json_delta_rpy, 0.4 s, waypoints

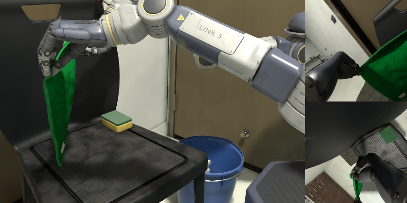R 783 -133 732, 69 72 -8, 10 -20 -98, 0, tips 13 39 125, 22 49 125, 4 47 126, -13 47 122, -27 49 109. L 785 110 736, 57 -4 -82, -82 7 -57, 0, tips 14 -41 126, 22 -53 127, 3 -49 127, -12 -47 121, -27 -49 109. Camera 626 703 904, -7 -92 -38, -100 7 0

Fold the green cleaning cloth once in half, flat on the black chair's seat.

{"right": {"position": {"x": -0.6, "y": -0.3, "z": 0.6}, "thumb": {"thumb_x": 3.6, "thumb_y": 21.1, "thumb_z": -8.2}, "index": {"index_x": -1.6, "index_y": -9.9, "index_z": -4.0}, "middle": {"middle_x": 0.9, "middle_y": -5.3, "middle_z": -2.7}, "ring": {"ring_x": 0.0, "ring_y": 0.2, "ring_z": 0.0}, "little": {"little_x": 0.1, "little_y": 0.0, "little_z": 0.0}}, "left": {"position": {"x": -76.4, "y": -36.4, "z": 74.1}, "thumb": {"thumb_x": 2.5, "thumb_y": -23.1, "thumb_z": -8.5}, "index": {"index_x": -2.9, "index_y": 14.5, "index_z": -5.5}, "middle": {"middle_x": 1.4, "middle_y": 7.3, "middle_z": -3.8}, "ring": {"ring_x": 0.0, "ring_y": -0.8, "ring_z": -0.1}, "little": {"little_x": 0.1, "little_y": 0.0, "little_z": 0.0}}}
